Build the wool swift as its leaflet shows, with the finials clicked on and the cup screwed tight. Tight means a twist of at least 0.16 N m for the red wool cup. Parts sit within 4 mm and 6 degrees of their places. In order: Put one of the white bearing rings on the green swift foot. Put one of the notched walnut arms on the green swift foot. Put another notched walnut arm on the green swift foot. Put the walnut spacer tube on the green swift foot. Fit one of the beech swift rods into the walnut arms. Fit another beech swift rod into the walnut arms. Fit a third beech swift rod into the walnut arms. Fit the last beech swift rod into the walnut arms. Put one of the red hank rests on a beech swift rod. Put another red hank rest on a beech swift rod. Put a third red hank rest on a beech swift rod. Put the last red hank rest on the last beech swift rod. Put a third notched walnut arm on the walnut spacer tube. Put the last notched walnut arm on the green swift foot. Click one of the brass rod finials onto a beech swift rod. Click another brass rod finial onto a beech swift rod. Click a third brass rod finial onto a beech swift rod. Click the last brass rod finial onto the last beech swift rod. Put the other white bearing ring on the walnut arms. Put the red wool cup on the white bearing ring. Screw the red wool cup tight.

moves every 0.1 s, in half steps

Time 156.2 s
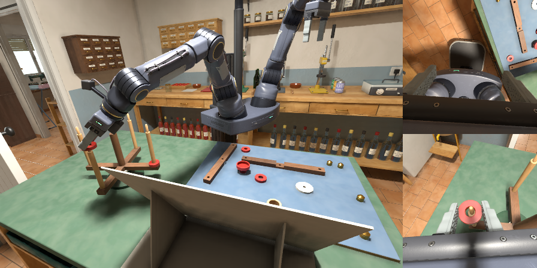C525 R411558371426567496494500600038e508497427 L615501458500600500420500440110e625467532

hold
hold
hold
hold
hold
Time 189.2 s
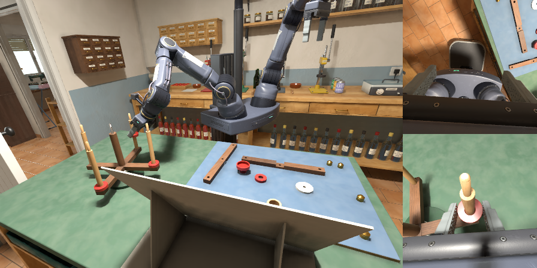C525 R418584439432571520528500596040e460498493 L615501458500600500420500440110e625467532

R502570502e465554486
R502558500
R502544500
R502530500500500500514
R502514502
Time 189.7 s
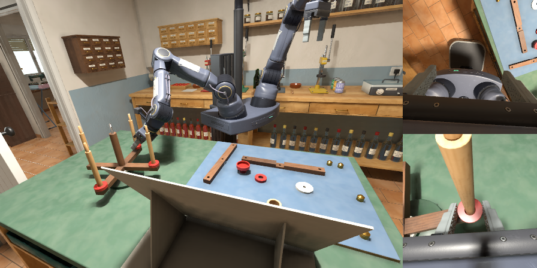C525 R418597439432571520528500596040e454508490 L615501458500600500420500440110e625467532

hold
hold
R500498502
hold
hold
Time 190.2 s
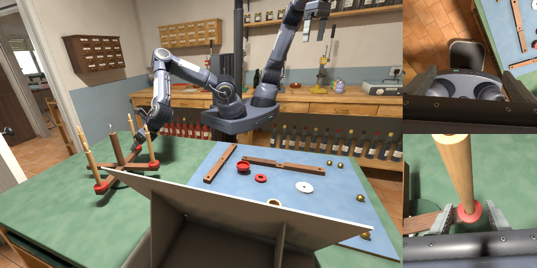C525 R418597439432571520528500596054e453509490 L615501458500600500420500440110e625467532

hold
hold
hold
hold
R508482501
R516466499
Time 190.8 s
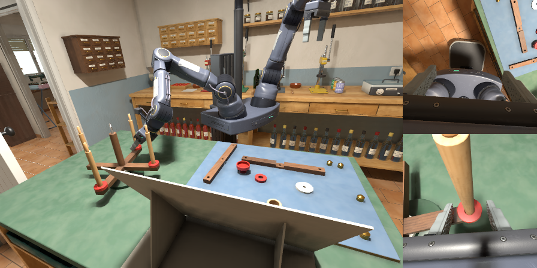C525 R418596439432571520528500596054e454508490 L615501458500600500420500440110e625467532

R526454496
R536452492
R557458482500508500500
R578468475500516498505
R592478470500528496500
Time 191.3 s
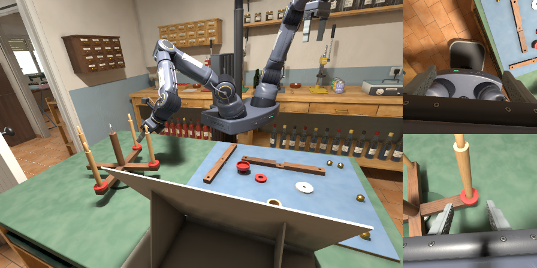C525 R431585435434571524534500594054e459500485 L615501458500600500420500439110e625467532

R596484471498542494500e497520430
R600488469493550490497e499524430
R602494469491552487500e513508431
R604496469489554487500e520502437
R606498465487554487507e526496442
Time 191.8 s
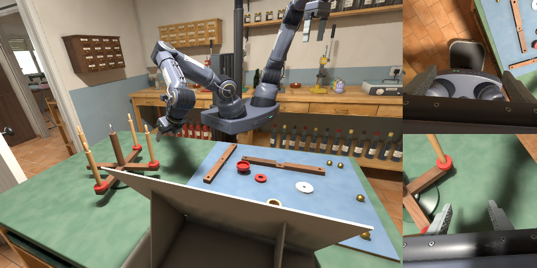C525 R459582425456578544571500570056e461503467 L615501458500600500420500440110e625466532

R602502463487554487500e521504448
R604502461487554491500
R599504459492554495500
R597504459496554498500
R599504459502554500500
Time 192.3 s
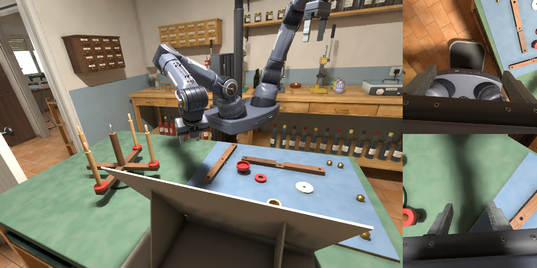C525 R483583415483585551595500532056e466507452 L615501458500600500420500440110e625467532

R601504459506552500500
R599504459512552499500
R598504461516552499500
R599508459518554497500
R597508457516554495500
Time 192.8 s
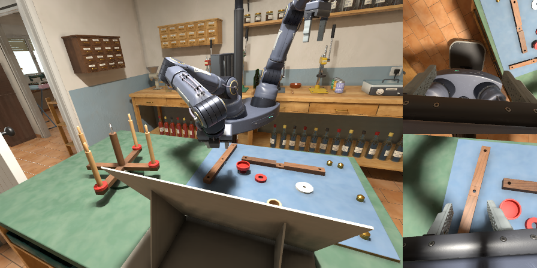C525 R511585403511579561598500482056e473519435 L615501458500600500420500440110e625467532

R599512453514554495500
R597516453512550495500
R591524458506542496500
R583534460502532496500
R572542469500520498500
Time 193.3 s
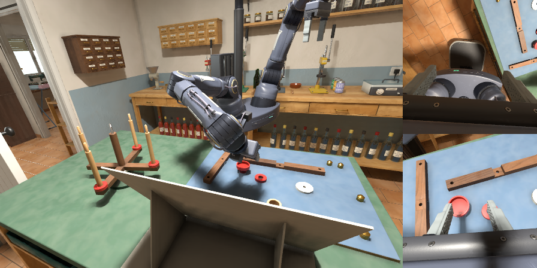C525 R537590390541571557581501441056e481531424 L615501458500600500420500440110e625467532

R557546480498510500500
R536544492
R514536499
R504518502
hold
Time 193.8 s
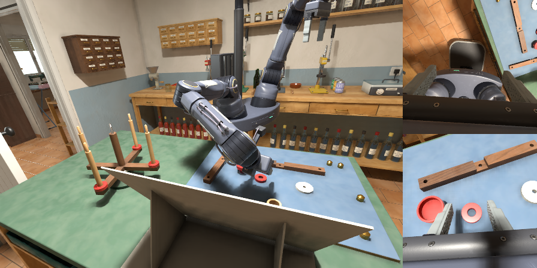C525 R548601386546570554577500436056e486538420 L615501458500600500420500440110e625467532

hold
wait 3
R498498504
hold
hold
hold
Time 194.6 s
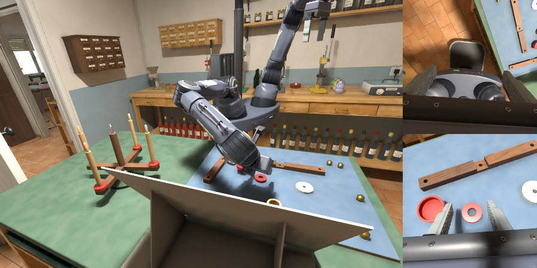C525 R547601386546571554577500436056e485537420 L615501458500600500420500440110e625467532

R504518504
R506538506
R509542507
R507534508
R504520506
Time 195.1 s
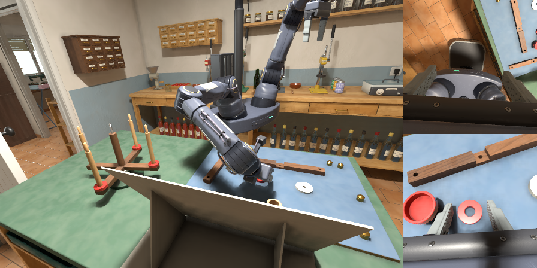C525 R549610387546570554577500436056e486542419 L615501458500600500420500440110e625467532

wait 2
R498498502500500500460
R500498502500500500460
R502498502500500500460
hold
R500498504
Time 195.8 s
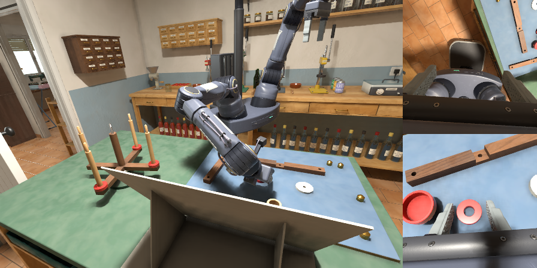C525 R549611387546570554577500436046e486543419 L615501458500600500420500440110e625467532

R500498504500500500460
R500498502500500500490
R500498502498500500490
R500498502498500500490
hold
hold
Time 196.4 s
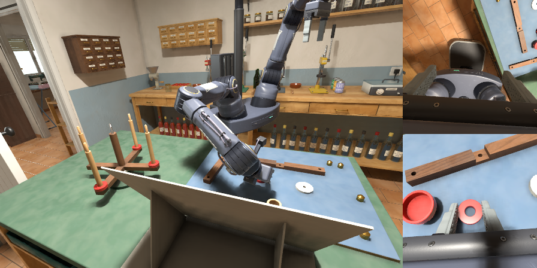C525 R549611387545571554577500436038e486543419 L615501458500600500420500440110e625467532

R500498504
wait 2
R498480502
R496460504
R488438505500504500500
R478420505500512498500
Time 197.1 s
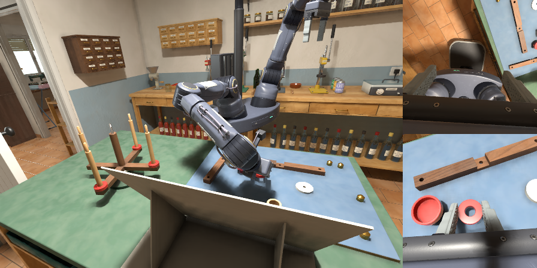C525 R548603387546571553576500435038e484538421 L615501458500600500420500440110e625467532

R463412509500524498500
R447412510502538500500
R436420508502548500500
R430426505500556500500
R424432505500558498500
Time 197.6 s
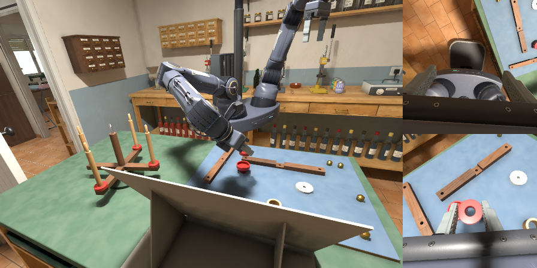C525 R533581388563571532546500411038e468519440 L615501458500600500420500440110e625467532

R418438508500558498500
R412440508500560500500
R412444508500560500500
R410450506500560500500
R404454507500560498500
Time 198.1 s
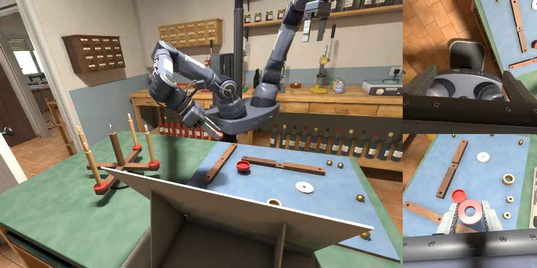C525 R509565389570571492490500401038e462501469 L615501458500600500420500440110e625467532

R404460509500558498500
R397462511500560500500
R395466513500558500500
R393468515500558500500
R391472516500560500500e526470554
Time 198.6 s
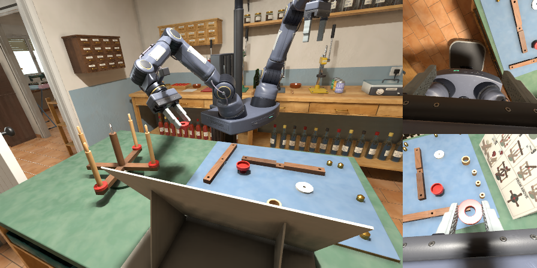C525 R480555392556570456438500422038e468488489 L615501458500600500420500439110e625467532

R389474516500560500500
R387478514500560500500
R385482514500560500500
R387486518500558500500
R389486522500558502500
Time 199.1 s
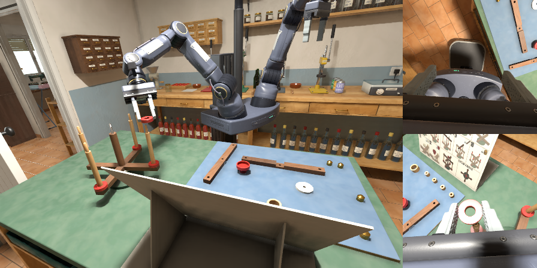C525 R452551396527570434407501462038e475482497 L615501458500600500420500440110e625467532

R387486522500560502500
R389486520500558500500
R387490518500552500500
R387494516500542502500
R391494520500526502500
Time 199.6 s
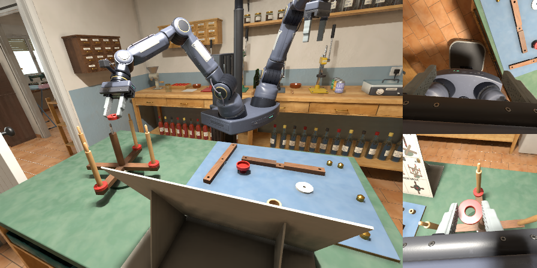C525 R417548401488571430401501517038e477480494 L615501458500600500420500440110e625467532

R393496523500514502500
R397502523
R397510523500502500500
R407518522500502500500
R425520517
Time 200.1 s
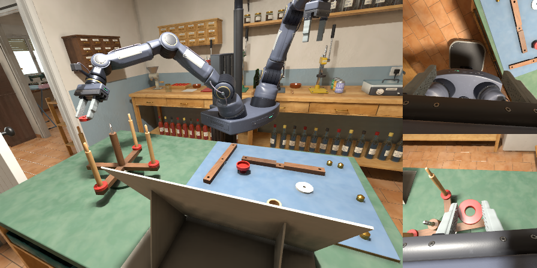C525 R391549407484571431403501523038e462495492 L615501458500600500420500440110e625467532

R447522514
R468522508
R488514505
hold
hold
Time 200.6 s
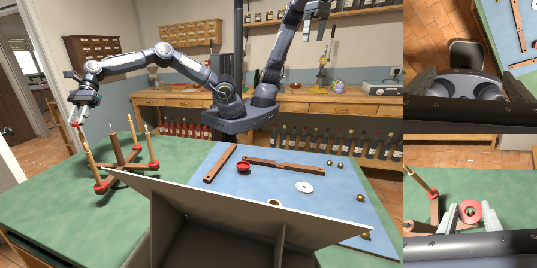C525 R381554409483571431403500524038e457503490 L615501458500600500420500440110e625466532

hold
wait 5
R502498498
R502502496498500500500
R500504496496500502500
R500504500492500503500
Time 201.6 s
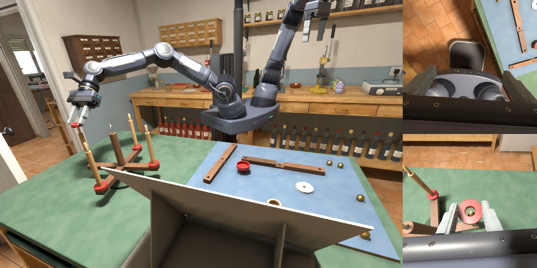C525 R381555408483570431403500524038e457503490 L615501458500600500420500440110e625467532

R500506504490500503500
R502506504490500503500
R500506504492500503500
R502506504492500503500
R502506504490500501500
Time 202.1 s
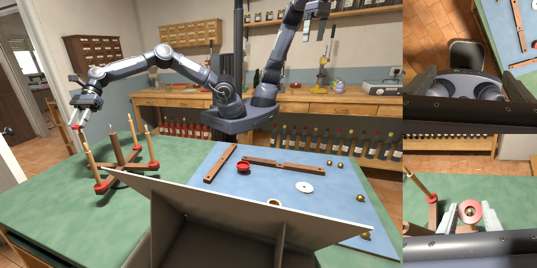C525 R381557408481564425403499524038e456505495 L615501458500600500420500440110e625467532

R502504504490500503500
R502506504490500503500
R502504504490500501500
R502506504492500501500
R500506502496500502500
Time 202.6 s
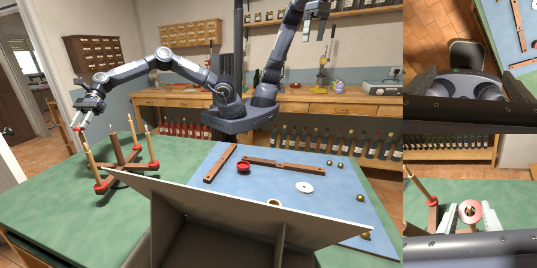C525 R381559409480556420403500524038e454508500 L615501458500600500420500440110e625467532

R500508502
R500510500
R500508498
R500506496
R500506498
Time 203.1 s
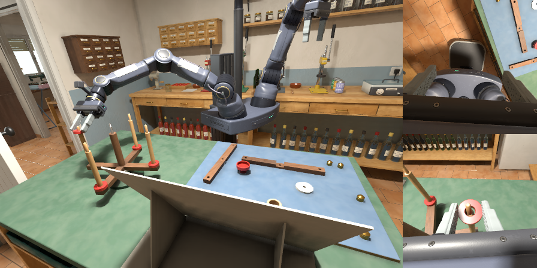C525 R380562408480556420403500524038e453509500 L615501458500600500420500440110e625467532

R500508500504500500500
R502508500510500497500
R502508500514500495500
R502508500518500497500
R502506500518500497500
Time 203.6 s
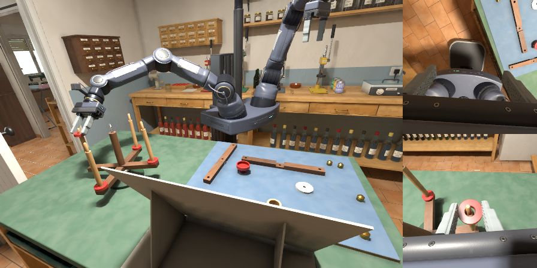C525 R380564408481563424403500524038e454508495 L615501458500600500420500440110e625467532

R502506502514500497500
R502508504510500497500
R502510502506500498500
R502512502504500500500
R502498502500500500500
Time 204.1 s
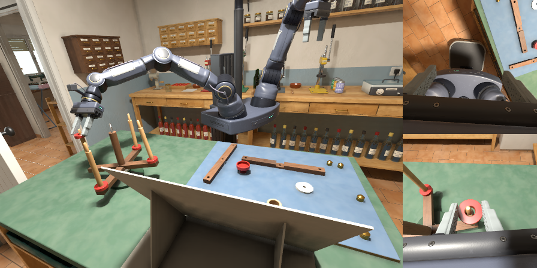C525 R380566408483570431403500524038e454508491 L615501458500600500420500440110e625466532

hold
hold
hold
hold
hold
R502486502502500500500
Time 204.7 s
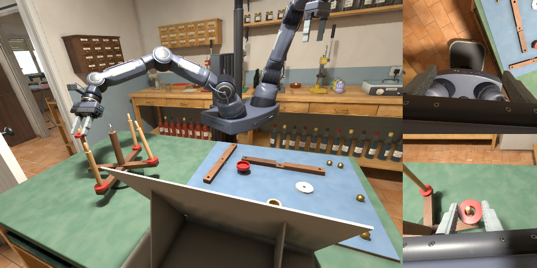C525 R380565408483570431403500524038e454507491 L615501458500600500420500440110e625467532

R502474502
R502466500
R502468502
R502480502
hold
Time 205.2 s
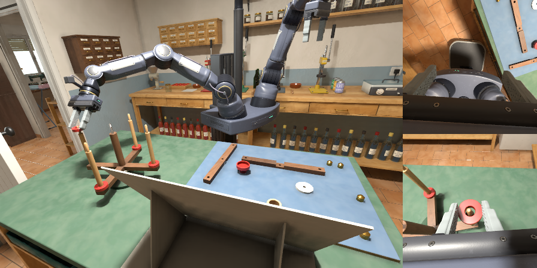C525 R380559408483571431403500524038e456505490 L615501458500600500420500440110e625467532

hold
hold
hold
hold
hold
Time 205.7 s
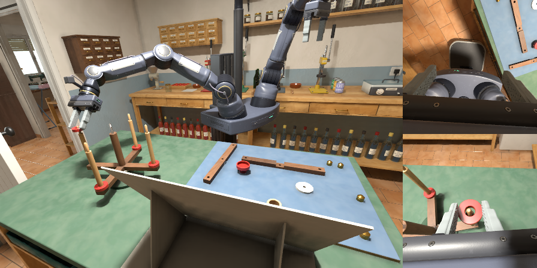C525 R380559408483571431403500524038e456505490 L615501458500600500420500440110e625467532

hold
hold
R502498502496500502500
R504498502490500503500
R502500504484500503500
R502500506482500503500
